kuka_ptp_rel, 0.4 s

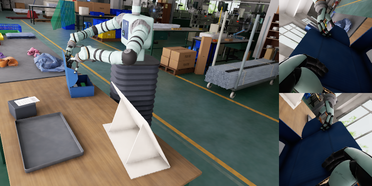R joints 51 47 -61 97 83 -38 -12, 497 -62 1009, 26 18 -95, 31 92 25, 40, tips 11 13 105, 17 65 105, 4 67 105. L joints 32 60 -44 110 73 -40 -2, 468 178 1009, 29 -12 -95, -52 82 -26, 52, tips 13 -7 104, 18 -70 105, 3 -72 106. Torso joints 381. Base. Camera 479 1553 1462, -32 -86 -40, -95 30 10

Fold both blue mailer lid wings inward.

R: PTP_REL {A1 1.03, A2 -0.65, A3 -1.09, A4 0.36, A5 0.76, A6 -1.27, A7 -2.13}
R: GRIP(48.7)
R: SET_thumb({thumb_x -0.3, thumb_y -7.6, thumb_z 0.0})
R: SET_index({index_x 0.1, index_y 4.1, index_z 0.0})
R: SET_middle({middle_x 0.0, middle_y 2.5, middle_z -0.2})
L: PTP_REL {A1 2.04, A2 -0.52, A3 -1.77, A4 0.48, A5 0.51, A6 -2.23, A7 -1.68}
L: GRIP(48.8)
L: SET_middle({middle_x 0.7, middle_y 0.9, middle_z -0.3})
